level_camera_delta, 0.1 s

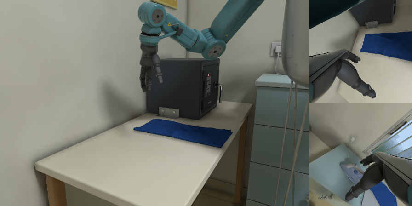R 677 -184 947, 0 100 0, 51 0 86, 96, tips 15 -12 123, 21 106 124, 4 106 125. L -6 108 745, 14 94 -31, 39 -34 -86, 96, tips 15 12 123, 21 -104 125, 4 -106 125. Camera 1091, 0 23 97, 100 1 0

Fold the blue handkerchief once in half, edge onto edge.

done
